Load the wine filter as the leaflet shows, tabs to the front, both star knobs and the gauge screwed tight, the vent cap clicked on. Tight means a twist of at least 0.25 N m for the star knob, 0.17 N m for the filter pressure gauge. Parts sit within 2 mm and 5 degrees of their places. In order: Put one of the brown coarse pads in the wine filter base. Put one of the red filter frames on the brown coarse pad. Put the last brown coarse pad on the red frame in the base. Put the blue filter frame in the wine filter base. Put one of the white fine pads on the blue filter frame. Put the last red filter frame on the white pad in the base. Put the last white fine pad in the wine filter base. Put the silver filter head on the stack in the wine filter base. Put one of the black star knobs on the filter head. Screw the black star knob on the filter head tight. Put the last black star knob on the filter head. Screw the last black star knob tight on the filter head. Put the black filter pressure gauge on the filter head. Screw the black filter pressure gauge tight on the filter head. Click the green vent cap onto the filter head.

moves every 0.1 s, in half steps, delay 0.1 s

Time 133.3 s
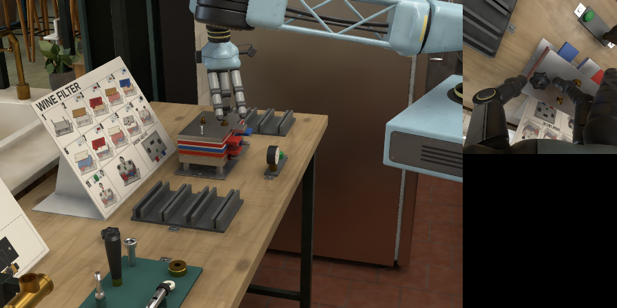C524 R490646653500600501528501404050t500462676i530622659m500535678r470623659e497555539

R501498501500420500500
R501500501501416499500i500502498e503488503
R500498500500414500500i500504496
R501500499500412500500e503486503
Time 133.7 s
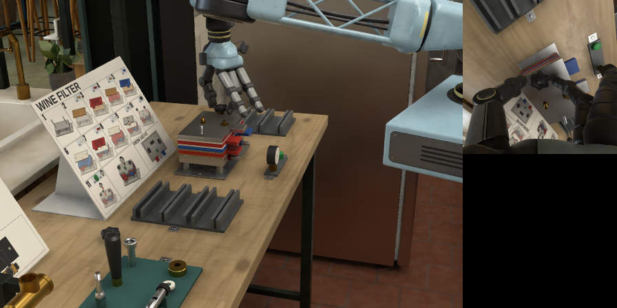C524 R490646653500600501575501434050t500462676i530622660m500535678r470625657e498552540

R500498500500412500500
R500500500501412499500e503486503
R500500500500412500500i500503497
R500500500500410500500e506482505
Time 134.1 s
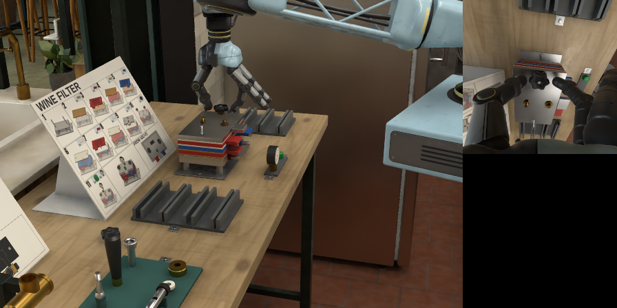C524 R490646653499600501600501491050t500462676i530622659m500535678r470625657e499548541

R500498500500412500500
R500500500501412499500i500505496e506482505
R500498500500412500500
R501500501500412500500i500503497e506480508
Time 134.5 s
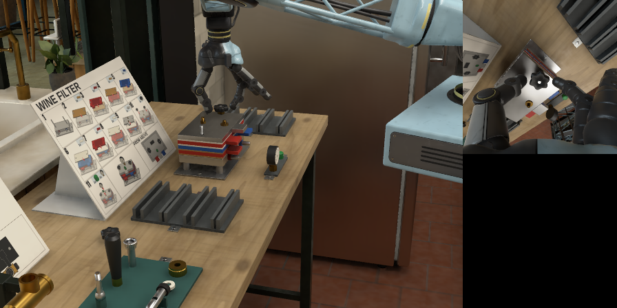C524 R490646653499600501586500552050t500462676i530623658m500535678r470625657e500543543

R500500503500412500500
R499500501500412500500e507480507
R499498499500412500500
R501500499500412500500e509478508
